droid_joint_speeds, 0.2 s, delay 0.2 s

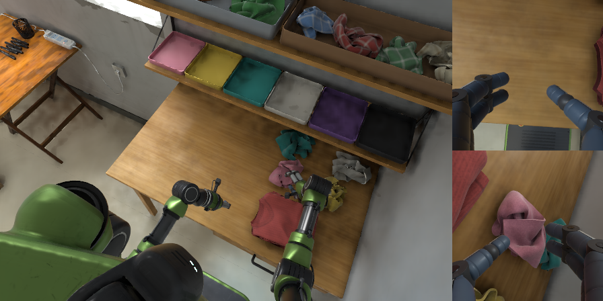R joints -4 22 68 7 -85 -43, 674 -96 863, 50 56 -67, 48 47 74, 43, tips 0 -30 146, 12 29 147, -12 30 146. L joints -2 -17 117 40 -77 82, 447 139 887, 42 0 -91, 0 -100 0, 45, tips 0 32 145, 12 -30 147, -12 -31 147. Torso joints 698. Base. Camera 79 -77 2017, 45 22 -86, 46 -89 1

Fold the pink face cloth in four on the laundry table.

[0.00, 0.00, -0.01, 0.00, 0.01, 0.00, 0.66, 0.000, 0.000, 0.000, 0.000, 0.000, 0.000, 0.000, 0.000, 0.000, 0.00, 0.00, 0.00, 0.00, 0.00, 0.00, 0.64, 0.000, 0.000, 0.000, 0.000, 0.000, 0.000, 0.000, 0.000, 0.000, 0.000, 0.000, 0.000, 0.00]
